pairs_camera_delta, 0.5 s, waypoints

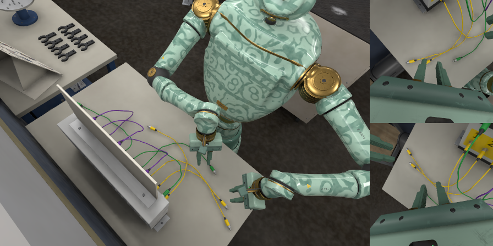R 71 145 845, -1 81 58, -100 2 -4, 25. L 176 262 811, -50 40 77, 5 -87 48, 24. Base. Camera 982, 9 -49 -87

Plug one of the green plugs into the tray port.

R: position x=+52 y=+15 z=+105 rotation rx=+1.7 ry=-17.1 rz=-22.3 | L: position x=+0 y=+0 z=+0
